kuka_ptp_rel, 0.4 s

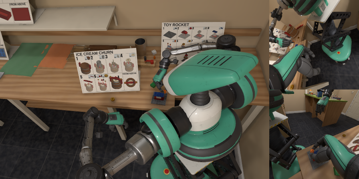R joints 96 43 -99 101 134 -67 -40, 365 -40 102, -51 -1 -86, -7 100 3, 3, tips 15 34 124, 16 59 125, 6 45 62, -10 43 56, -22 42 51. L joints 60 110 -61 129 133 -74 -94, 275 317 121, 0 0 -100, 26 97 0, 29, tips 15 -16 124, 15 -77 125, 6 -43 74, -10 -40 66, -22 -39 59. Torso joints 206. Base. Camera -219 371 1076, 57 -21 -79, -49 -86 -12

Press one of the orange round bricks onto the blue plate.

R: PTP_REL {A1 -2.15, A2 -1.20, A3 -0.31, A4 -1.28, A5 -1.38, A6 2.54, A7 0.15}
R: GRIP(0.0)
L: PTP_REL {A1 -0.03, A2 -0.02, A3 -0.07, A4 -0.10, A5 0.00, A6 0.00, A7 -0.12}
L: GRIP(29.6)
